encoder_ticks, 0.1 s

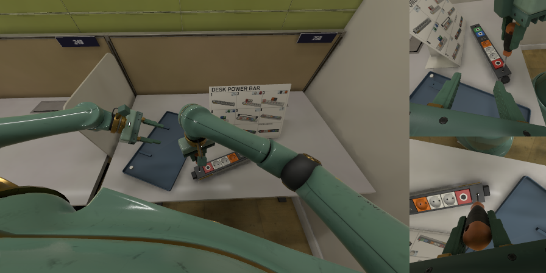R joints 58 -8 -75 88 99 -132 -87, 346 111 954, 2 1 -100, -66 75 -1, 33. L joints -10 84 -13 118 138 -38 -86, 374 278 999, 34 -75 -57, -94 -19 -30, 55. Torso joints 399. Base. Head 16 54. Camera 116 20 1426, 56 16 -81, 27 -96 0
2706,1957,1193,3047,3172,544,1054,33,1931,2998,1896,3394,3612,1617,1074,55,399,0,0,2048,2227,2667

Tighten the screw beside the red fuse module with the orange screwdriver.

2725,1961,1174,3039,3182,567,1376,23,1933,2997,1895,3394,3611,1617,1076,55,399,0,0,2048,2228,2667
